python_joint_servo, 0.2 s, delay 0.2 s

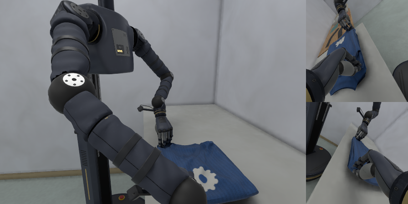R joints 40 38 -65 43 124 -83 -126, 441 -273 60, -10 32 -94, -28 90 34, 2, tips 14 37 124, 21 54 126, 4 55 124, -12 51 121, -27 50 110. L joints 32 38 -95 110 1 -38 46, 305 13 60, 4 -7 -100, -54 84 -9, 0, tips 14 -41 125, 22 -51 126, 5 -53 126, -13 -47 122, -28 -49 110. Torso joints 907. Base. Camera 541 -675 447, -36 90 -23, 93 37 -2
right.servo_j([0.693, 0.670, -1.133, 0.749, 2.164, -1.451, -2.195])
right.gripper.move(0.002)
right.move_thumb(0.014, 0.037, 0.124)
right.move_index(0.021, 0.054, 0.126)
right.move_middle(0.004, 0.055, 0.124)
right.move_ring(-0.012, 0.051, 0.121)
right.move_little(-0.027, 0.050, 0.110)
left.servo_j([0.561, 0.657, -1.659, 1.916, 0.009, -0.658, 0.800])
left.gripper.move(0.000)
left.move_thumb(0.014, -0.041, 0.125)
left.move_index(0.022, -0.051, 0.126)
left.move_middle(0.005, -0.053, 0.126)
left.move_ring(-0.013, -0.047, 0.122)
left.move_little(-0.028, -0.049, 0.110)
torso.move(0.907)
base.move(0.000, 0.000, 0.000)

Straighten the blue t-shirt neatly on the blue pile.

right.servo_j([0.692, 0.670, -1.133, 0.748, 2.164, -1.450, -2.195])
right.gripper.move(0.000)
right.move_thumb(0.020, 0.075, 0.104)
right.move_index(0.019, 0.030, 0.115)
right.move_middle(0.005, 0.048, 0.120)
right.move_ring(-0.011, 0.046, 0.119)
left.servo_j([0.549, 0.685, -1.657, 1.932, -0.004, -0.649, 0.801])
left.move_thumb(0.020, -0.079, 0.102)
left.move_index(0.019, -0.028, 0.114)
left.move_middle(0.005, -0.041, 0.120)
left.move_little(-0.028, -0.050, 0.110)
